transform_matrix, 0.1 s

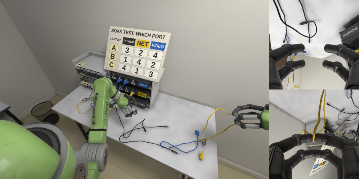R 580 -231 1116, 38 67 -64, -87 49 1, 0, tips 18 -8 131, 18 7 131, -18 5 131, -18 -5 131. L 524 229 972, 29 -54 -79, 88 47 0, 35, tips 19 26 131, 18 -25 131, -18 -25 131, -18 26 131. Base. Head 25 41. Camera 110 35 1540, 68 32 -66, 42 -91 0
right matrix: -0.321 -0.869 0.376 0.580 -0.556 0.494 0.669 -0.231 -0.767 0.005 -0.642 1.116; gripper: 0.000; thumb: 0.018 -0.008 0.131; index: 0.018 0.007 0.131; middle: -0.018 0.005 0.131; ring: -0.018 -0.005 0.131
left matrix: -0.369 0.882 0.292 0.524 0.696 0.471 -0.542 0.229 -0.615 0.003 -0.788 0.972; gripper: 0.035; thumb: 0.019 0.026 0.131; index: 0.018 -0.025 0.131; middle: -0.018 -0.025 0.131; ring: -0.018 0.026 0.131
base: 0.000 0.000 0.000
head: 0.434 0.721

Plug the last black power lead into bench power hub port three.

right matrix: -0.321 -0.868 0.380 0.582 -0.557 0.497 0.665 -0.236 -0.766 0.002 -0.643 1.117; thumb: 0.018 0.006 0.122; index: 0.018 -0.014 0.117; middle: -0.018 -0.015 0.117; ring: -0.018 0.014 0.117
left matrix: -0.369 0.882 0.292 0.524 0.696 0.470 -0.542 0.229 -0.616 0.003 -0.788 0.972; thumb: 0.019 0.025 0.131; index: 0.018 -0.026 0.131; ring: -0.018 0.025 0.131
head: 0.433 0.722
